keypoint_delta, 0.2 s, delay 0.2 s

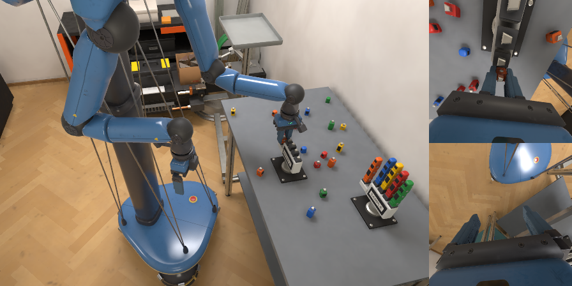R -93 819 626, 0 100 0, 28 0 96, 94. L 286 876 876, 0 100 0, -98 0 -21, 21. Base. Camera 1770, 1 72 70, 100 -1 0

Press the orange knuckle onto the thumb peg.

R502500500499499499499499499 L500497499520500504479501496 B500500500
